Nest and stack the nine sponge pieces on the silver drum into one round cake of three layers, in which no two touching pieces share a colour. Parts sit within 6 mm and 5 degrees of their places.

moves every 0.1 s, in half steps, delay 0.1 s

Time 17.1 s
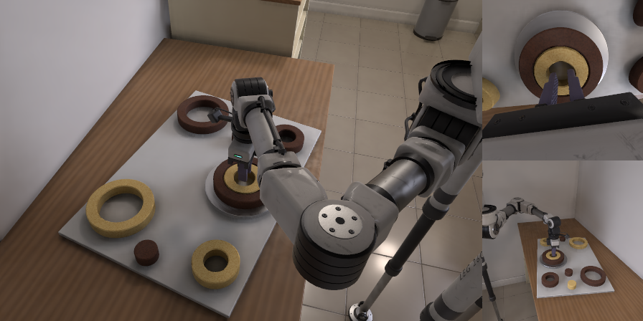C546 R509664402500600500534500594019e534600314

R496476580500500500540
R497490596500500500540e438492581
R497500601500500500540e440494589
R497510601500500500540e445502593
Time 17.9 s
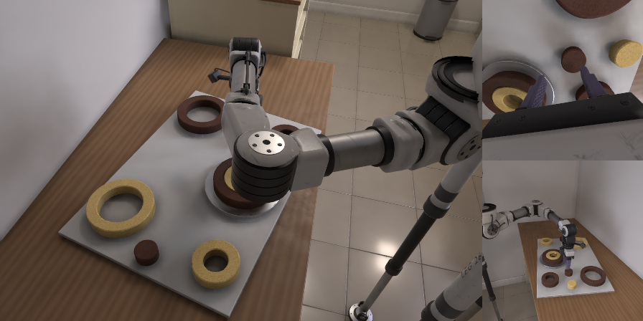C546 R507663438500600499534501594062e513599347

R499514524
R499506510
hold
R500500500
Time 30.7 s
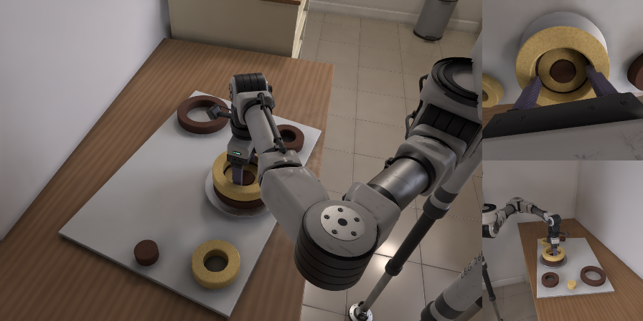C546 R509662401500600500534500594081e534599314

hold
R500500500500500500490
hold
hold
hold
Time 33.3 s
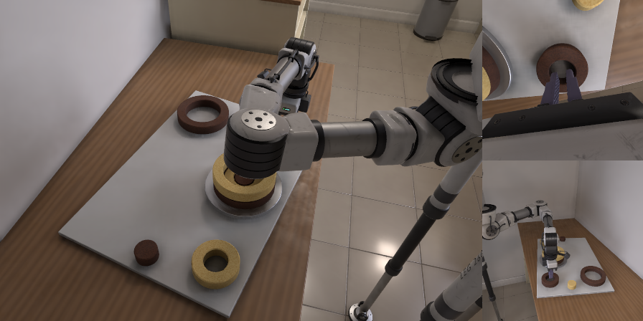C546 R538666443500600500534500594014e510597357

hold
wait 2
R502508499
R502516499
R502524499
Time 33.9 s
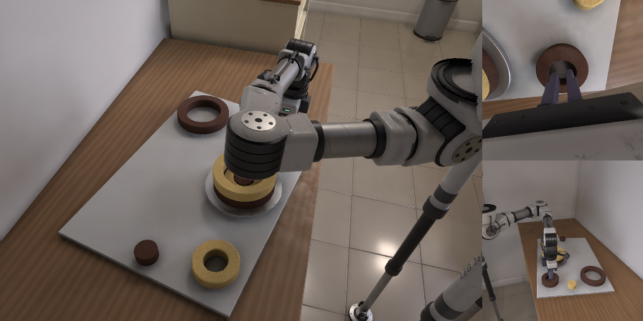C546 R538667442500600500534500594014e510598357

R500526500
R500522500
R500514500500500500514
R500506500
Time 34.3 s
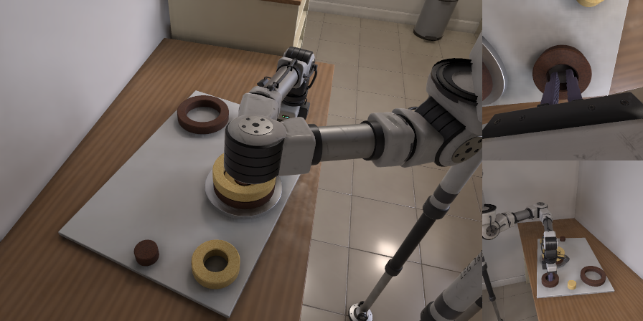C546 R538672442500600500534500594014e510600357

hold
hold
hold
hold
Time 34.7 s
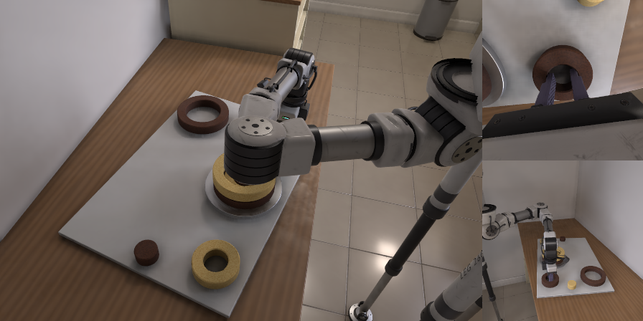C546 R538672442500600500534500594027e510601357

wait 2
R500494500500500500507
R500486500
R498464497e503474493
R495444492
R483430473
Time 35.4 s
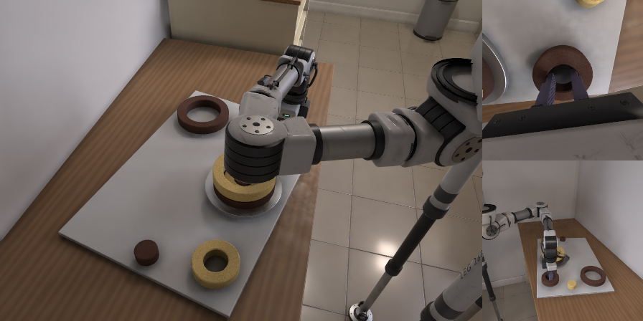C546 R538669442500600500534500594028e510598357

R470426455
R455436436
R446456425e543482407
R441474417e548492404
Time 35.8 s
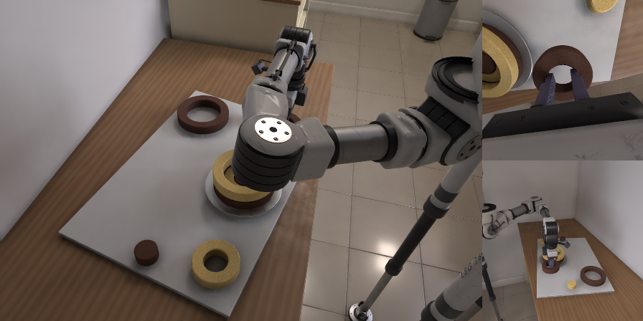C546 R532654433500600500534500594029e515592344

R440486412e553504408
R439498411e555510414
R441506414e554514424
R449508426
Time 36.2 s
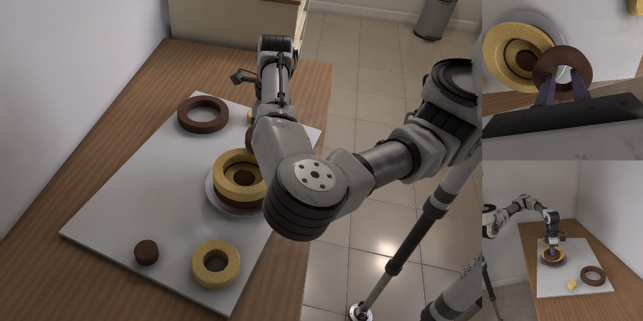C546 R520650415500600501534499594029e526592324

R457510439
R469508458
R482504476
R494502490
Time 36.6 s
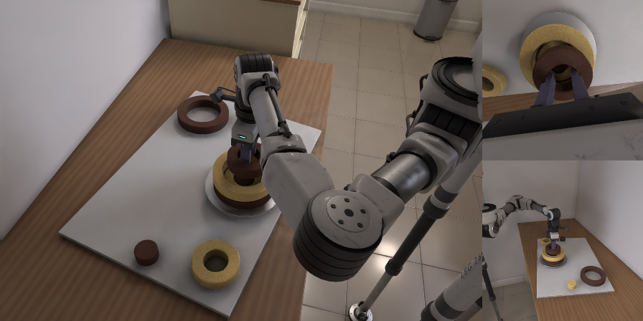C546 R510652402500600500534500594029e535595314

R498500497
R500500500
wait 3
R498508501
R497516499
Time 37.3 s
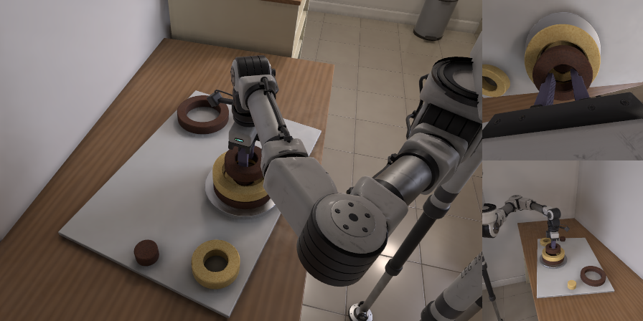C546 R509653400500600500534500594029e535596313

R497518499
R498518501
R500522500
R500528500e500506500
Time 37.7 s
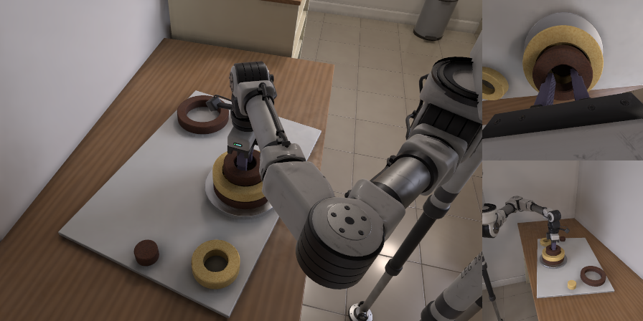C546 R509656400500600500534500594029e535597314

R500526500
R500520500
R500510500
R500506500
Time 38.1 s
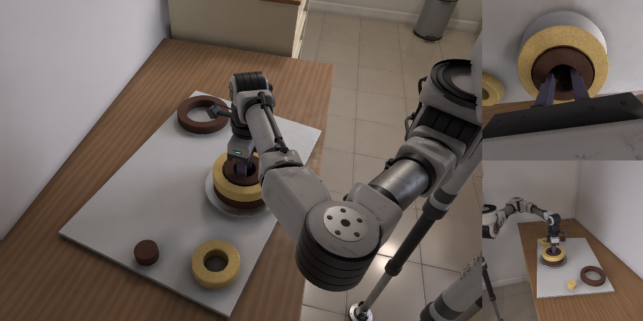C546 R509662400500600500534500594029e535599314

hold
hold
R500500500500500500490
hold
hold
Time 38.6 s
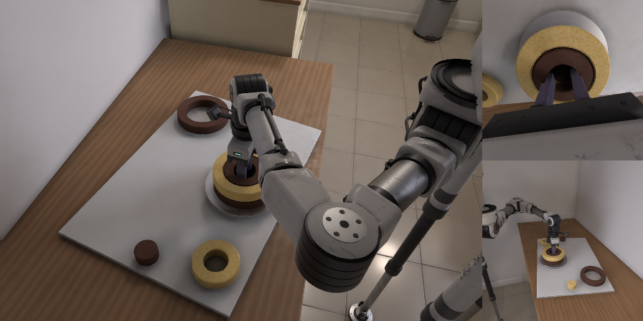C546 R509662400500600500534500594029e535600314

hold
R500500500500500500497
hold
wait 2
R500488500
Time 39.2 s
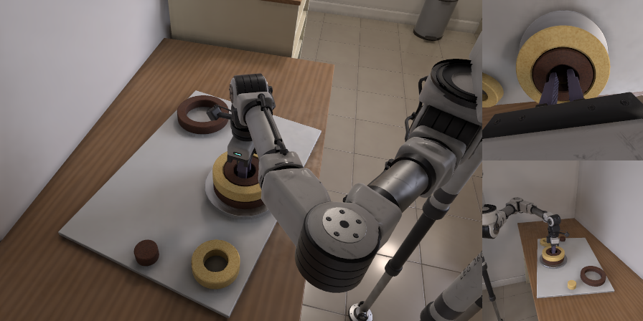C546 R509662400500600500534500594018e535600314

R500474500
R502466511
R505466527
R507472557
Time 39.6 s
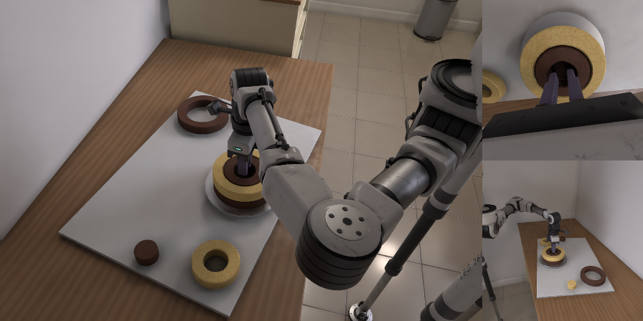C546 R509658401500600500534500594018e534598314

R510482584500500500540e444482568
R514492598500500500540e437484584
R517498603500500500540e440490592
R516504605500500500540e445498596
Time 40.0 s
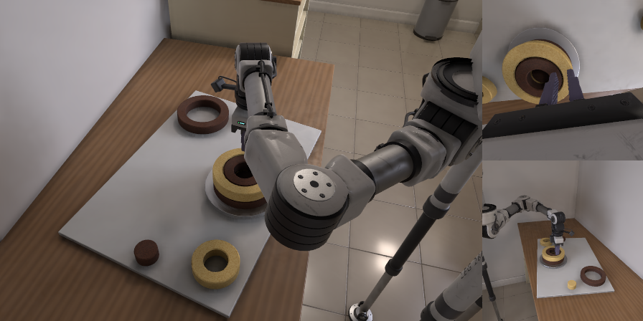C546 R511653417500600500534500594018e524594327

R515510606500500500532e450502602
R514516605e458506602
R514520605e465510602
R514526602e473514600
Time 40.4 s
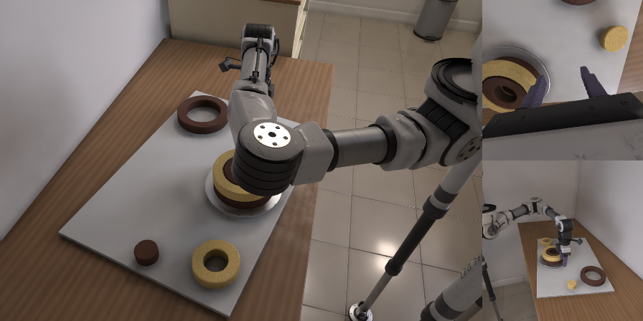C546 R514655439500600499534501594062e513594349

R514534595e481516597
R512534580
R510530565
R506524543
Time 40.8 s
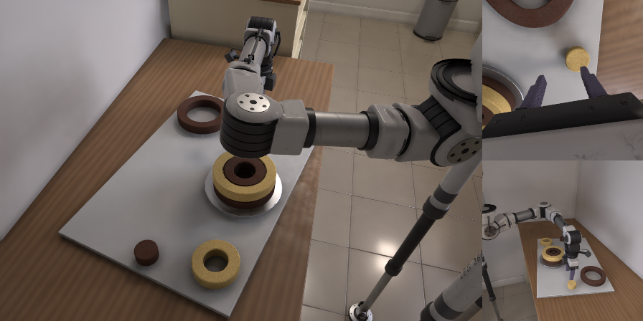C546 R517662459500600499534501594062e508597370

R503518524
R502508511
hold
R500500500
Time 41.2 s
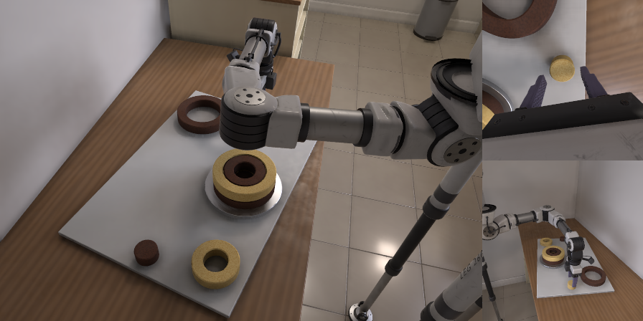C546 R518666466500600500534500594062e508600377

hold
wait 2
R500508500
R500516500
R498516501
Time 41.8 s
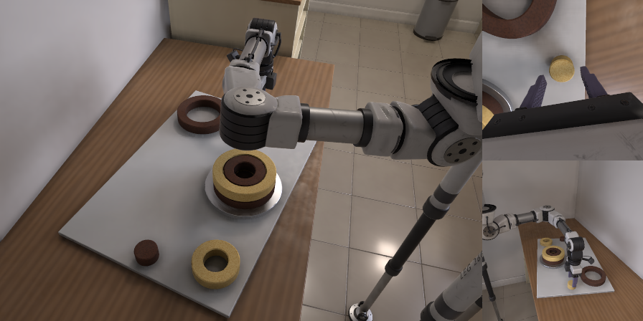C546 R518666466500600500534500594062e508601377

R498514501
R500510500
R500506500
hold
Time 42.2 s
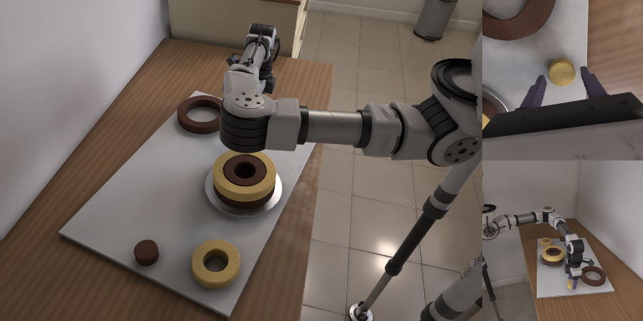C546 R518669466500600500534500594062e507602377

hold
R500500500500500500483
hold
hold
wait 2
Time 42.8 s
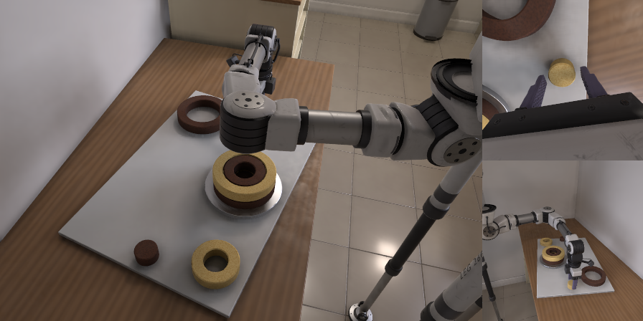C546 R518670466500600500534500594056e507603377

hold
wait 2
R500494500500500500495
R500484500e501484497
R499466491
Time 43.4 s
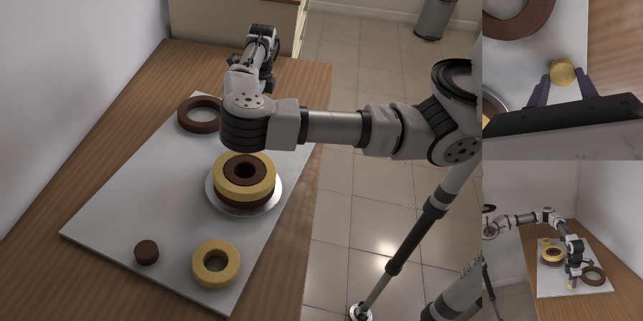C546 R518669466500600500534500594047e507602377

R496450479
R493444450
R490444424
R487452407e516472405
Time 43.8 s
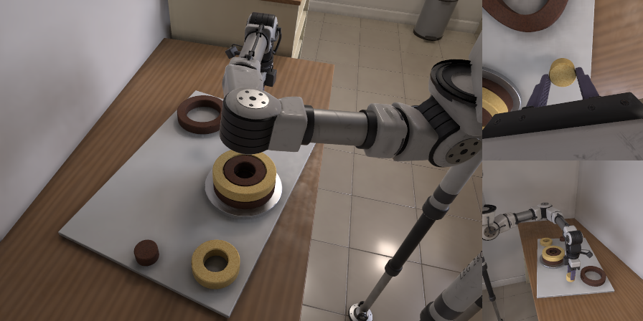C546 R517659459500600500534500594047e508597371

R487462400500500500500e523476398
R487472397e531484395
R485478396e537492397
R484482395e544496397
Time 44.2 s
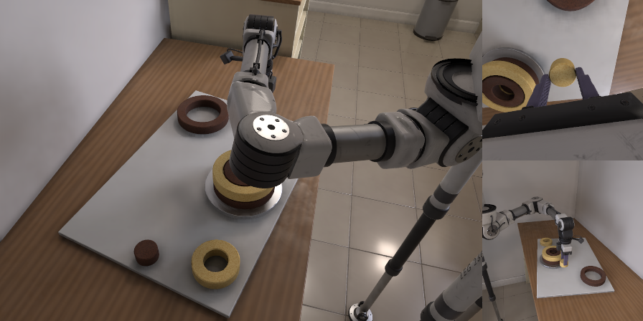C546 R514651437500600501534499594047e513593349

R485486394e551498400
R487490393e557504403
R486494398e560506411
R487502411e556508427
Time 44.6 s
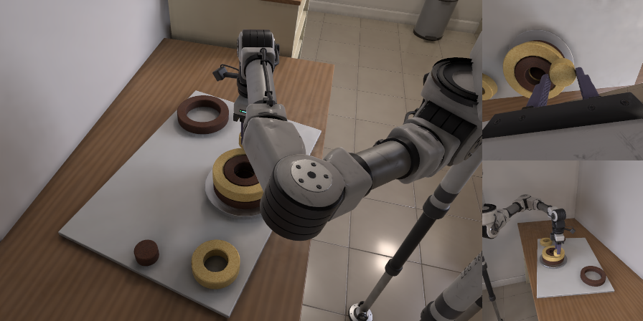C546 R511648412500600501534499594047e527593323

R490506428
R494508452
R495508473
R498506489
